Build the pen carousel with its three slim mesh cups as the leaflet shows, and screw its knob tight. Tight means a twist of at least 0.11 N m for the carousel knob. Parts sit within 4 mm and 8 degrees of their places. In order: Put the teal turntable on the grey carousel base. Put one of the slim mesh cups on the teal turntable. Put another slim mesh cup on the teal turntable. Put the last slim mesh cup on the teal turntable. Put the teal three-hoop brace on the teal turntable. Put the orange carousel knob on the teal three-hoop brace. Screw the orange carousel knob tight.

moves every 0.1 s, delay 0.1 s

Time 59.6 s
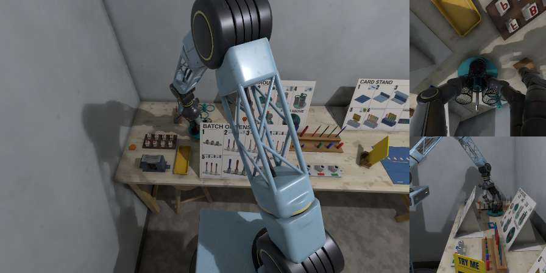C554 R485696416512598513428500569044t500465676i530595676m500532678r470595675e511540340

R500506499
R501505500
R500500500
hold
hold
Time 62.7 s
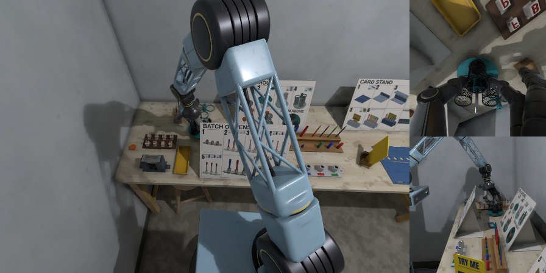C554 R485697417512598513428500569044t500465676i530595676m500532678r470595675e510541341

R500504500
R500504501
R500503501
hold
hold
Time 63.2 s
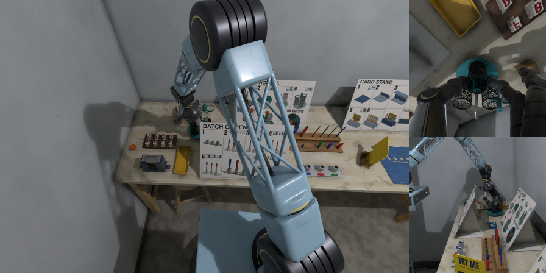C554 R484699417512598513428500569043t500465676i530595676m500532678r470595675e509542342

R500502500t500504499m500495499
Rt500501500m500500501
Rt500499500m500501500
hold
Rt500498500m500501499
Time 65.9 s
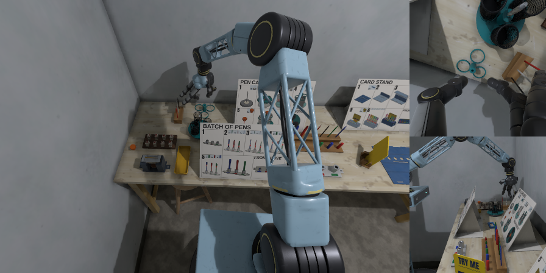C554 R496687463496599512406501467042t500466676i530621661m500531678r470621661e545560366

R503528508i500505496r500505496
R501520501
R500511500i500503497r500503497
R501504500501500500500
hold
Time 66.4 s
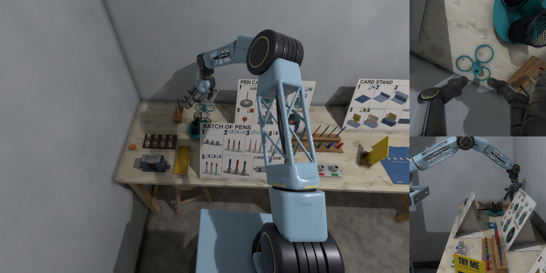C554 R498699469494599511410500456042t500466676i530624658m500531678r470624658e547571372

hold
R500499500
R500501500
R500510501
R500521501
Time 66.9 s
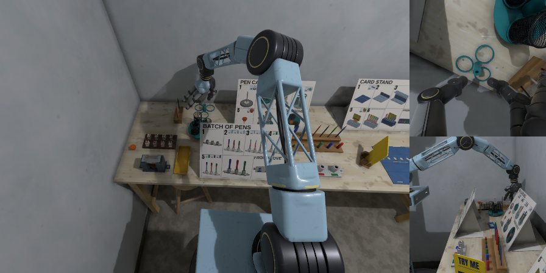C554 R498699469494599511410500456042t500466676i530625657m500531678r470625657e547571372

R500529501
R501529500t500501500m500499500
R502520499t500505500m500495500
R501510500t500508500m500492500
R500503500t500511500m500490500
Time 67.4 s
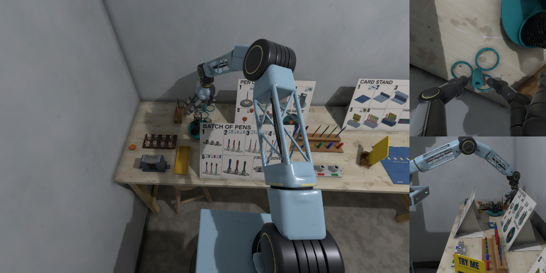C554 R499712469494599511410500456037t500468676i530625657m500529678r470625657e546579375

Rt500512500m500489500
R500501500t500502500m500499500
Rt500504499i500498502m500493498r500498502
Rt500507497i500493506m500487495r500493506
Rt500511496i500493506m500482493r500493506
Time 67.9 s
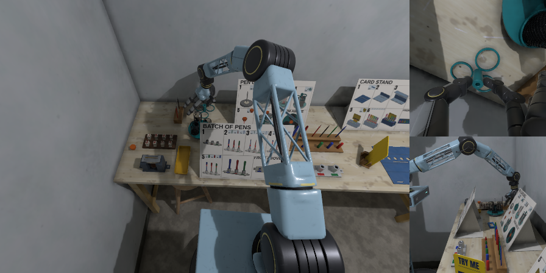C554 R498712469494599511410500456019t500477676i530624658m500520678r470624658e546579375

R500498500i500492506m500485494r500492506
R500490500t500511496i500492506m500484494r500492506
R500478500500501500500i500492506r500492506
R500463498500503500500i500492505r500492505
R500453496500506500500i500492505r500492505
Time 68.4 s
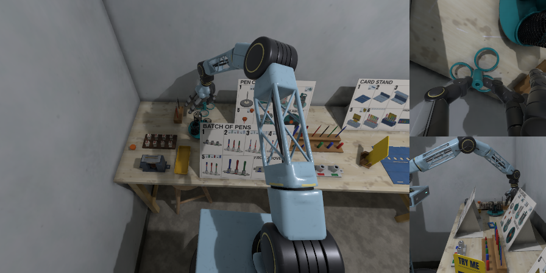C554 R498704469495599512410500457017t500478675i530610668m500518677r470610668e547574373

R498449490500510500500i500492505r500492505
R497449483499514499500i500492505r500492505
R496451476499517499500i500493504r500492504
R496454472499518500500
R496458468499518500500
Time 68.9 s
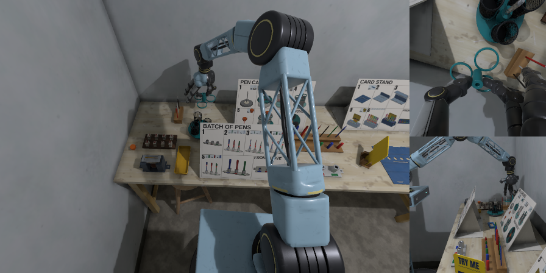C554 R497681461498599513402500478017t500478675i530600674m500518677r470599675e544557364

R495462465499518500500i500498501r500497501
R493471460499518500500
R494482456499517500500
R494498453499515499500
R492511453499514499500
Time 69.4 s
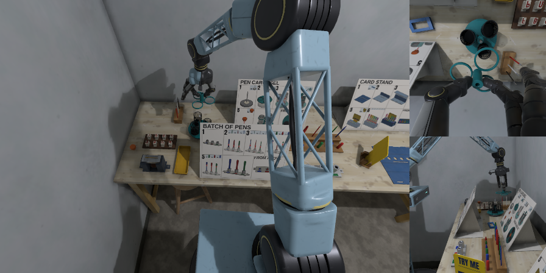C554 R494666438501599513401500513017t500478675i530598675m500518677r470595676e538534344

R492519461499511500500
R495518472499507500500
R499514485
R499508495
R500504500
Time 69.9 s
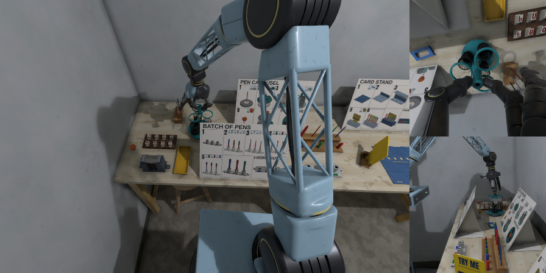C554 R492674425503599512403500524017t500478675i530598675m500518677r470595676e534531340

hold
hold
hold
R500501499
R500502498500501500500
R499504497500502500500
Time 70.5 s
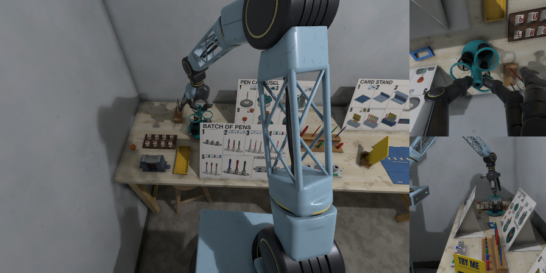C554 R492675425503599512403500524017t500478675i530598675m500518677r470595676e534532340

R499504498
R500505499
R501505500
R500505500
R500505499
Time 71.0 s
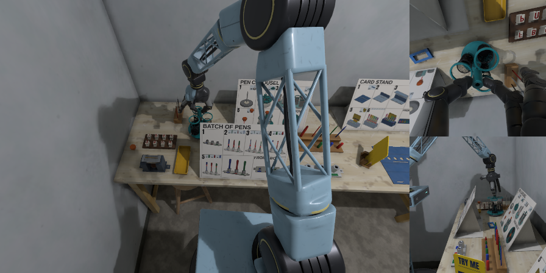C554 R492677425503599512403500525017t500478675i530598675m500518677r470595676e533532341

R500505499
R501505500
R501505501
R500505501
R500504500
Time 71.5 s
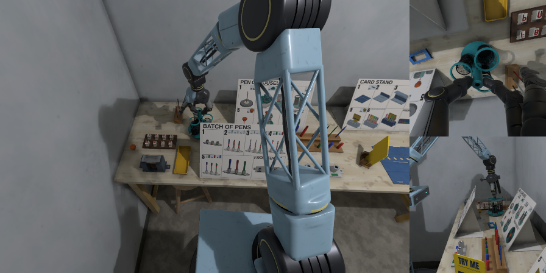C554 R492680425503599512403500525017t500478675i530598675m500518677r470595676e533534342

R500505500
R500505500
R500506500
R501506499
R501506500
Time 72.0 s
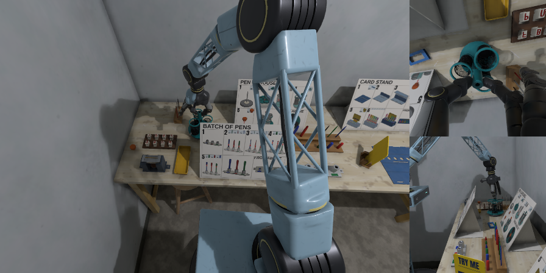C554 R492683425503599512403500525017t500478675i530598675m500518677r470595676e532535344

R501505501
R500505500
R500505500
R500505500
R500505500
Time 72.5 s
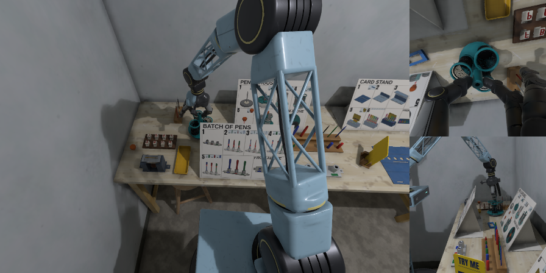C554 R492686425503599512403500525017t500478675i530598675m500518677r470595676e531537345

R500505500
R500505500
R500506500
R500506500
R500505500
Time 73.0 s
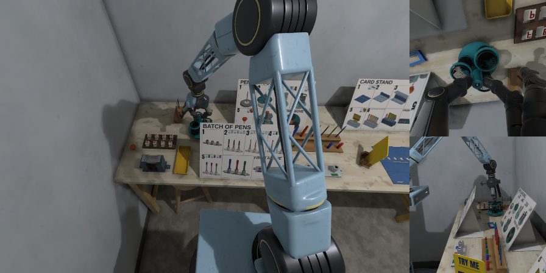C554 R492689425503599512403500525017t500478675i530598675m500518677r470595676e531538346

R501505500
R501505499
R500504499
R500502499
hold
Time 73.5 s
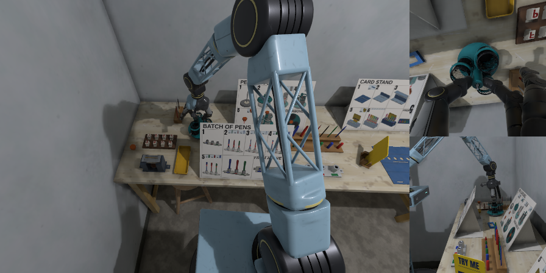C554 R492691425503599512403500525017t500478675i530598675m500518677r470595676e530539347

hold
R500501500t500509497i500499500m500488496
R500502500t500503499m500495499
Rt500499500i500501500m500501500
Ri500501500
Rt500499500m500501500
Rt500499500
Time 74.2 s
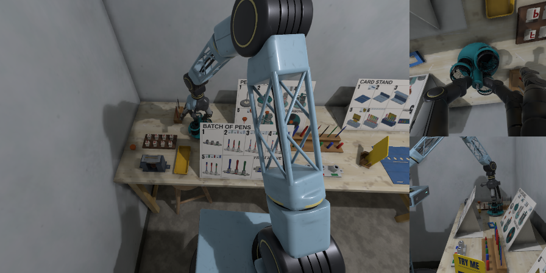C554 R492692425503599512403500525020t500477675i530598675m500520677r470595676e530539347

Rt500497500m500502500
Rt500493500i500507496m500508500r500508496
Rt500492500i500515491m500509500r500517491
Rt500494500i500516490r500517490
Rt500497500i500515490r500516489
R500497500t500498500i500513490m500502500r500514490
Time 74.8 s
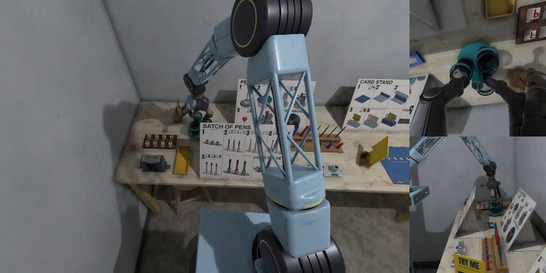C554 R492692425503599512403500525037t500469675i530612667m500529678r470611667e530540347

R500487500t500495500i500510492m500505500r500510492
R499476500500499500500t500495500m500505500r500506495
R496467498500496500500r500502498
R490466495500492500500i500502498r500503497
R479473493500487500500
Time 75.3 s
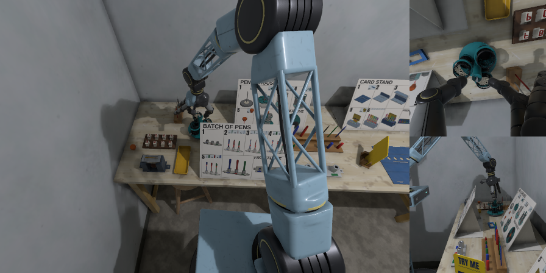C554 R491681424503599512402500522047t500464676i530624658m500534678r470621661e533534342

R469485489499484500500t500499500r500505496
R459498487499479500500i500502498
R454507484500476500500
R451511484500473500500
R451512484500472500500i500503497
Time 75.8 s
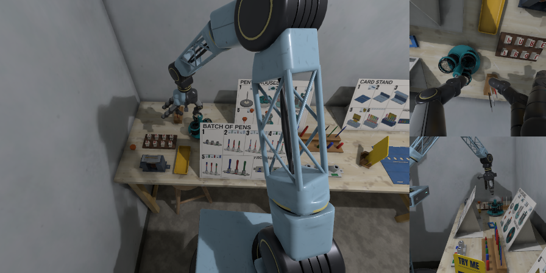C554 R474677419499599512400500490048t500463676i530623659m500534678r470623659e530534341

R451514484499470500500
R450514483499469501500
R450513484500469501500
R452513484500470501500
R452513483500470501500
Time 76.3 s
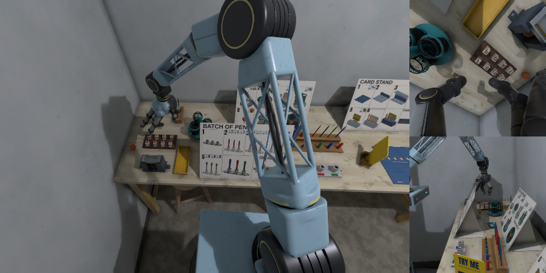C554 R448684410494599509420500440048t500463676i530622659m500535678r470623658e523543348

R452514483500470500500
R451513483500470500500
R451513483500471501500
R452513483500473501500
R453514484500475500500
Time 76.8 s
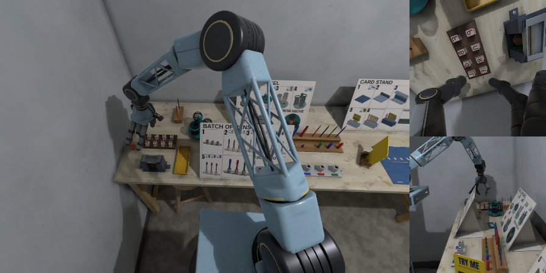C554 R420692400490599503468500405048t500463676i530622659m500535678r470623658e512559357

R453515484500477500500
R458518485500480501500
R470520489500487501500
R482519494501493501500
R492513497501497501500
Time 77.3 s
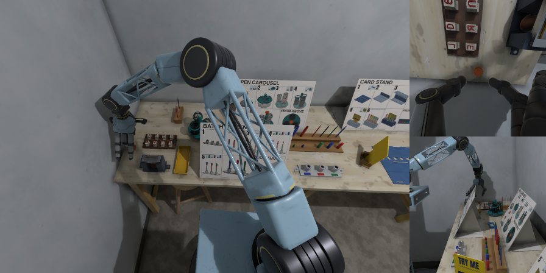C554 R400700393490600499501499400048t500463676i530622659m500535678r470623658e501572360

R498507499
hold
hold
hold
hold
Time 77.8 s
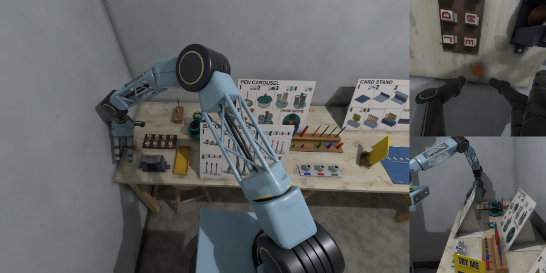C554 R398704392489599500504500400048t500463676i530622659m500535678r470623658e499574360

hold
R500511499
R500523499499500499500
R500530499
R499528500500500500500t500501500i500502498m500499500r500501499
R500519499t500505500m500496500
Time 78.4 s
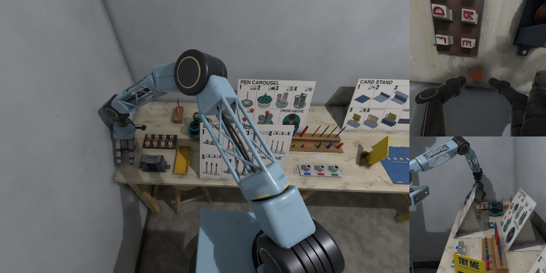C554 R398712392490600499504499400048t500463676i530622659m500535678r470623658e497579361

R500509500t500508500m500492500
R500503500t500511500i500503497m500490500r500502498
R500501500t500501500m500499500
Rt500504499i500502498m500495499r500501499
R501500500t500502500i500504497m500498500r500503497
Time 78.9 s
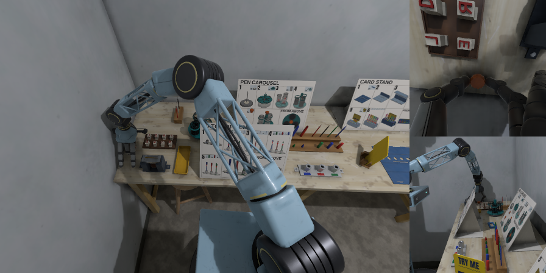C554 R398717392490599499504499400033t500471676i530621660m500527678r470622659e495583362

Rt500504500m500496500r500503497
Rt500499500m500500501
Rt500502499i500499500m500495498r500502498
R500500500t500505499i500494505m500490497r500498502
Rt500507498i500492506m500489496r500494505
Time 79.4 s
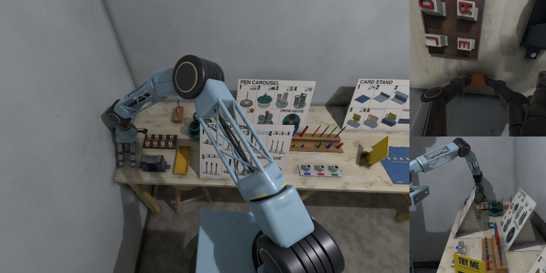C554 R398717392490599499504500400031t500472675i530623658m500526678r470621660e495583362

Rt500508498i500492506m500490497r500492506
Ri500492506r500492506
Ri500492505r500494504
Ri500492505m500490497r500498501
R500498500i500492505
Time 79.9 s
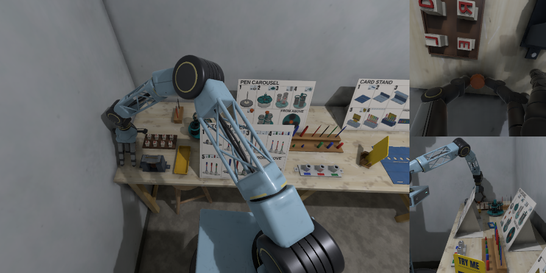C554 R398717392490599499504500400028t500473675i530612667m500524677r470608670e495583362

R500489500i500492505r500502498
R500478500i500492505
R501464500500501500500i500491504
R504454501500502500500
R511450504500504500500i500495502
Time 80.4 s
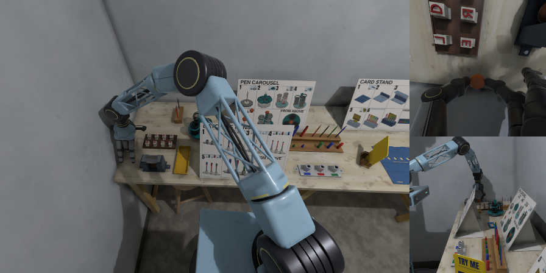C554 R398707392490599500503500400028t500473675i530598675m500524677r470602674e499574360

R521454507500506500500
R533465510500507500500
R543475513499508500500
R548483516499509499500
R549488518499510499500
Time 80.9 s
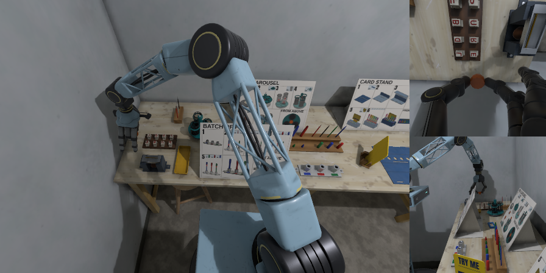C554 R411689396489599501492500400028t500473675i530595676m500524677r470602674e510560357

R549492517499510500500
R550493516500510500500
R550493516500510500500
R549492516500510499500
R550492517499510499500
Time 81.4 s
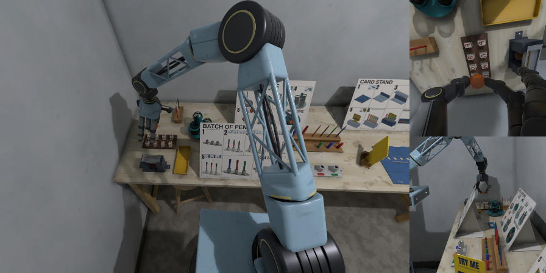C554 R436684405489599503474500403028t500473675i530594676m500524677r470602674e527550356

R550491516499510499500
R551491516500510500500e533488495
R552491516500510500500e533489494
R552492518500509500500
R551492518500508500500
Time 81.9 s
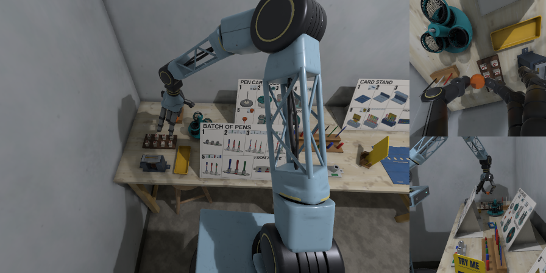C554 R463679414490599504457500410028t500473675i530594676m500524677r470602674e544543353

R550493517499508499500
R548494516499507499500
R540498514500505500500
R530503510500504500500
R516506505
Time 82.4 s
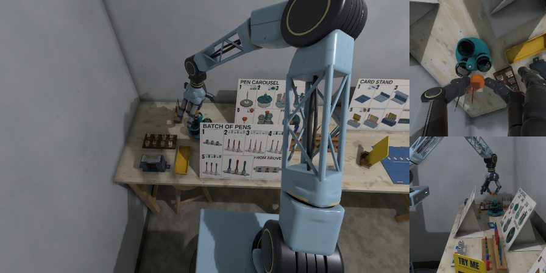C554 R489676423491599505445499416028t500473675i530594676m500524677r470602674e559539350

R505506501
R500504500
hold
hold
hold
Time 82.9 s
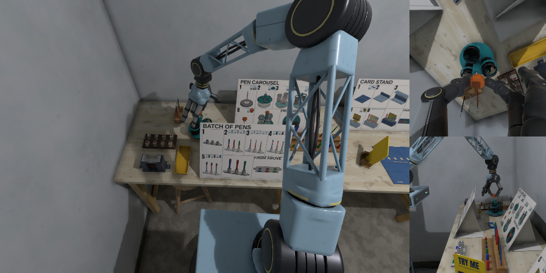C554 R492678424491599505444499417028t500473675i530594676m500524677r470602674e559540350

hold
R500502501501500500500
R501505502
R501505501
R501502500
R500501498
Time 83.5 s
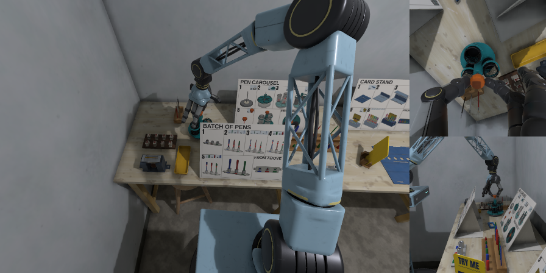C554 R492680425491599506444500417028t500473675i530594676m500524677r470602674e559541351

R499501498
R498502500
R498502502
R499502502
R501502502
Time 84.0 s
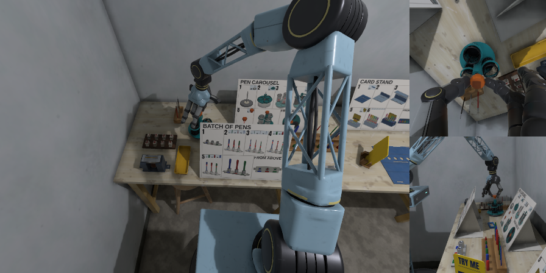C554 R492681425491599506444500417028t500473675i530594676m500524677r470602674e558541352

R502502501
R503501500
R502500498
R501500498
R500501499
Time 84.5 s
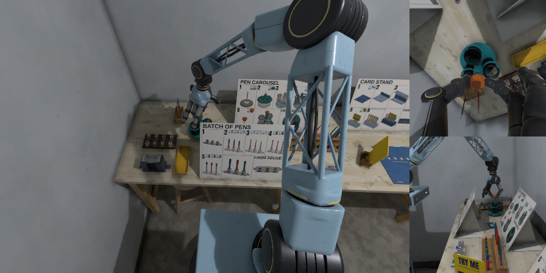C554 R492681425491599506444500417028t500473675i530594676m500524677r470602674e559541352

R499502500
R499502500
R499502500
hold
hold
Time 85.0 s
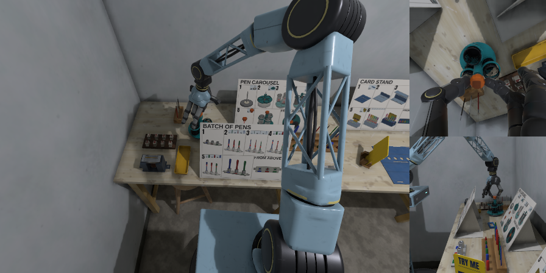C554 R492682425491599506444500417028t500473675i530594676m500524677r470602674e558542352

hold
Rt500504499m500495499r500503498
R500499500t500501500m500499500r500501500
Rt500499500m500501500
R500499499r500501499
Rt500499500m500501500
Rt500499500i500502499m500502500
Rt500495500i500507497m500505500r500503498
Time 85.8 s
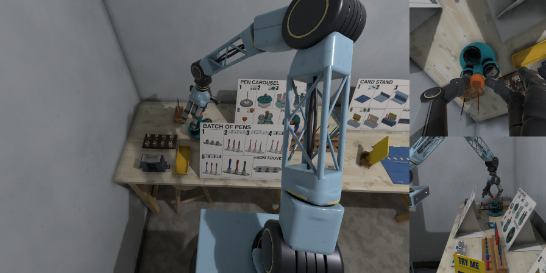C554 R492682425491599506444500417032t500470676i530594676m500526678r470602674e558542352

Rt500494500i500518490m500505500r500514491
Rt500496500i500520488m500504500r500515490
R500500501500499499500i500519487r500516488
R500500501498499496500i500513490r500511491
R500500501496500494500i500508494m500501500r500505496
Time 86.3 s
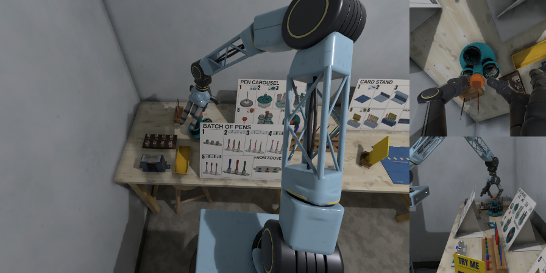C554 R492682425492600506445500417042t500466676i530617663m500531678r470618663e557542353

R499501500496501494500i500505496r500505496
R499501500497500495500i500503498r500503497
Rr500503497
Rr500503497
Rr500504496
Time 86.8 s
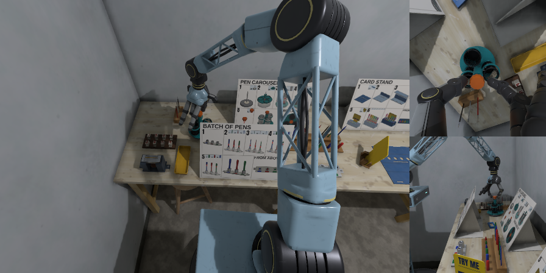C554 R492682425500600500445500417043t500466676i530625657m500532678r470621660e553544354

Rr500505496
Rt500503500m500498500r500503497
Rt500507500m500495500
R500500500499500500500t500510500m500491500r500501499
Rt500505500m500496500
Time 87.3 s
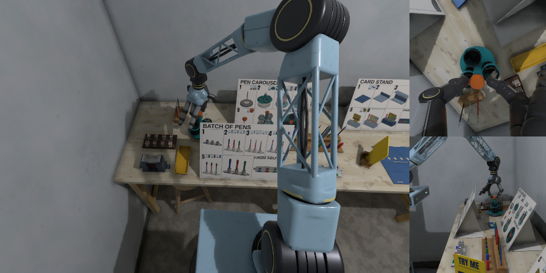C554 R492682425500600500445500417036t500469676i530625657m500529678r470624657e553544354

Rt500500499m500496500
R500500499t500502500m500499500
Rt500505499i500498502m500494499r500497503
R500500499500507500500t500509498i500494505m500491497r500493506
R500500499500523500500t500509497i500493506m500489496r500493506
R500500499500537500500t500509497i500492506r500492506
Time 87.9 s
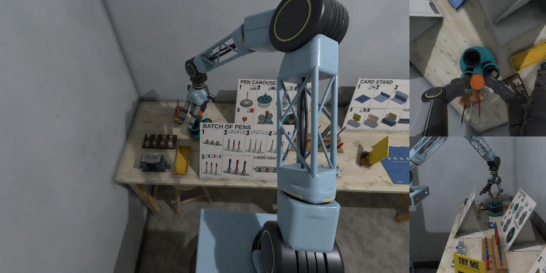C554 R492682425500600500439500421028t500472676i530621660m500524678r470621661e553544354

R500500499500543500500i500492506m500490497r500492506
R500500499500545500500i500492506r500492506
R500500499500545500500i500492505r500492505
R500500500500544500500i500492505r500492505
R500500500500544500500i500492505r500492505
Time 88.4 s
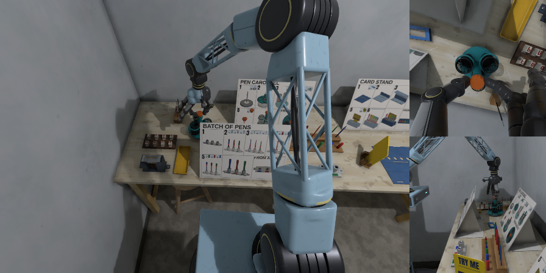C554 R492683425500600500401500487028t500473676i530609669m500524677r470609669e544541351

R500500500500544500500i500492505r500492505
R500500500500544500500
R500499500500544500500
R500500500500544500500
R500500500500543499500
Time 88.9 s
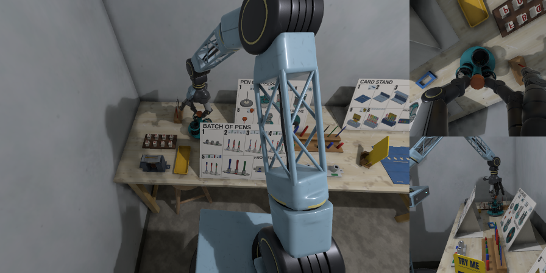C554 R492683425499600500422500563028t500473676i530600675m500524677r470600675e534538347

R500500500500543499500
R500500500500543500500
R501500500500543500500
R501500500500544500500
R501499500500544500500
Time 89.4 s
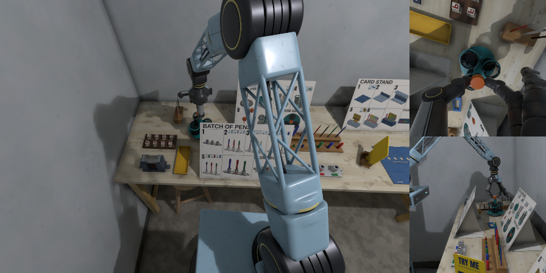C554 R492683425500600500490500600028t500473676i530600675m500524677r470600675e524537343

R501499500500543500500
R501499500500543500500
R501499500500543499500
R501500500500544499500
R501500500500544500500
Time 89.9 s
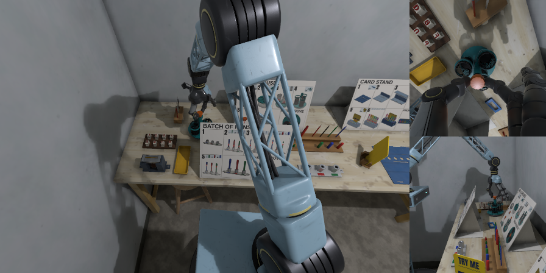C554 R492683425500600500571500570028t500473676i530600675m500524677r470600675e512538339

R501499499500543500500
R501499499500543500500
R501500498500543500500
R501500498500543500500
R501500498500544499500
